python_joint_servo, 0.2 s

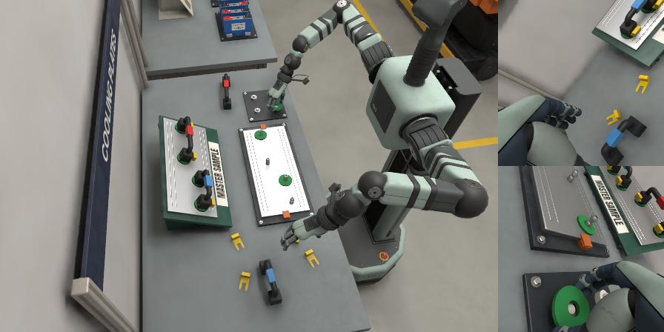R joints 150 84 11 120 33 0 -97, 413 -324 33, 0 0 -100, 80 59 0, 45, tips 13 11 105, 20 69 105, 6 69 105, -9 34 53. L joints 155 64 35 97 59 -9 -60, 514 411 243, 0 0 -100, -100 0 0, 81, tips 13 10 103, 18 -89 104, 3 -89 105, -11 -90 102. Torso joints 752. Base. Camera 739 852 1199, -10 -59 -80, -99 17 0
right.servo_j([2.621, 1.457, 0.188, 2.086, 0.583, 0.007, -1.693])
right.gripper.move(0.045)
right.move_thumb(0.013, 0.011, 0.105)
right.move_index(0.020, 0.069, 0.105)
right.move_middle(0.006, 0.069, 0.105)
right.move_ring(-0.009, 0.034, 0.053)
left.servo_j([2.713, 1.111, 0.603, 1.698, 1.035, -0.149, -1.047])
left.gripper.move(0.081)
left.move_thumb(0.013, 0.010, 0.103)
left.move_index(0.018, -0.089, 0.104)
left.move_middle(0.003, -0.089, 0.105)
left.move_ring(-0.011, -0.090, 0.102)
torso.move(0.752)
base.move(0.000, 0.000, 0.000)

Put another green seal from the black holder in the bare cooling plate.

right.servo_j([2.635, 1.442, 0.234, 2.124, 0.628, 0.013, -1.634])
right.gripper.move(0.030)
right.move_thumb(0.013, 0.021, 0.104)
right.move_index(0.020, 0.062, 0.105)
right.move_middle(0.005, 0.063, 0.104)
right.move_ring(-0.009, 0.034, 0.051)
left.servo_j([2.710, 1.114, 0.602, 1.699, 1.030, -0.146, -1.048])
torso.move(0.754)
